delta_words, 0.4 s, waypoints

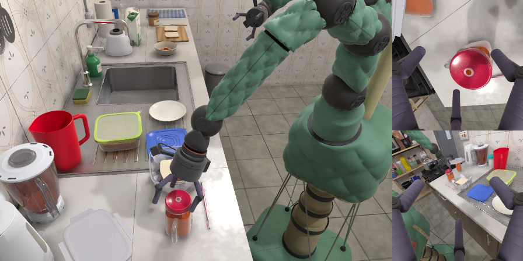R 212 398 1216, -52 7 -85, -83 -29 48, 102. L -51 630 502, -35 91 -24, -11 21 97, 102. Camera 773, 1 62 79, 100 -2 0

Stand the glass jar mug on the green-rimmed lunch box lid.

R right 0 tipaway 0 open 1 L left 7 down 19 near 5 tipaway 0
